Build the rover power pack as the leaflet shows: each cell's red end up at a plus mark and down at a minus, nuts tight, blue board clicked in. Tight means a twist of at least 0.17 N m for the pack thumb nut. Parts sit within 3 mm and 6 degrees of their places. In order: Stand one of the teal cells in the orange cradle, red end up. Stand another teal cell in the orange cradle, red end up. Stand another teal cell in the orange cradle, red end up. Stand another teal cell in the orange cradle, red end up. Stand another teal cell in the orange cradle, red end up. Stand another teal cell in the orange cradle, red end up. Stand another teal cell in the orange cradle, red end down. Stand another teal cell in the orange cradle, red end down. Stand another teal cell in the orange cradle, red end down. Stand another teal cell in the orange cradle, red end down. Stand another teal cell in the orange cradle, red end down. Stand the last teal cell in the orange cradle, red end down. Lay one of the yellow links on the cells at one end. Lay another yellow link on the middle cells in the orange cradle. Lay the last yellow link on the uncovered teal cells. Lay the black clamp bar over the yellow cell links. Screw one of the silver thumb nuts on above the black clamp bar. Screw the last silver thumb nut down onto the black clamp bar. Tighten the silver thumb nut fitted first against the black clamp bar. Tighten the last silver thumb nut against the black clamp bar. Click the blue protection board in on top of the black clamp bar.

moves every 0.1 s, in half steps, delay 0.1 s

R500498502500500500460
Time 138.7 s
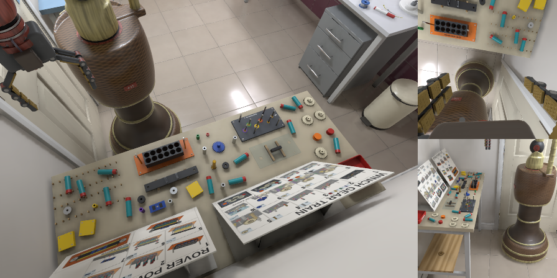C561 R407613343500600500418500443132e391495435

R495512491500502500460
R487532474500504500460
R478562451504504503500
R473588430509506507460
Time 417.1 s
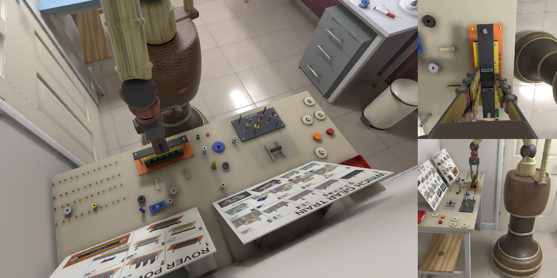C561 R458671338500600500462500592027e452515398

hold
R500496502500500500510
R500496502500500500509
hold
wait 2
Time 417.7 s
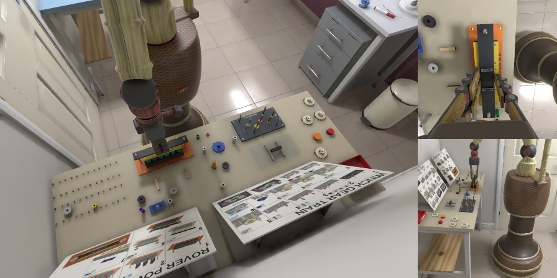C561 R458671338500600500462500592034e452515398

hold
R503488496
R506474485500498500500
R515470462500476500500
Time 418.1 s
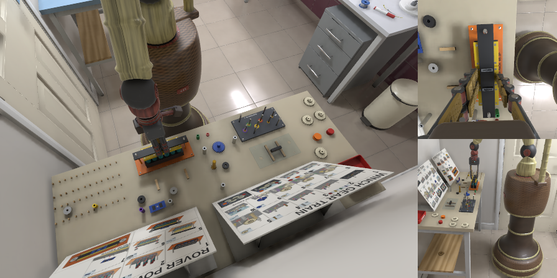C561 R458671338500600500462500592036e452515398

R522482436500440500500
R529494421500412500500
R527500417500396500500
R527504421498390500500
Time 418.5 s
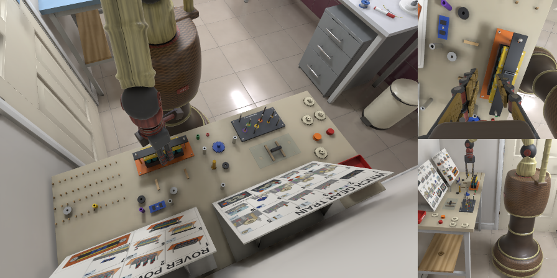C561 R462667326500600501431500572036e454517393

R526508423498390500500
R525516431498406500500
R520526442498432500500
R513526463498460500500
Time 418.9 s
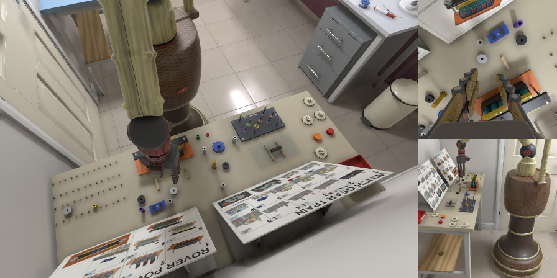C561 R468670309500600501400500505036e458525382

R506512485498482500500
hold
hold
hold
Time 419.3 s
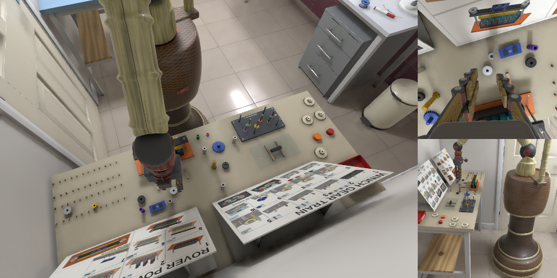C561 R470674304500600501401500487036e459529378

hold
hold
R498496500
hold
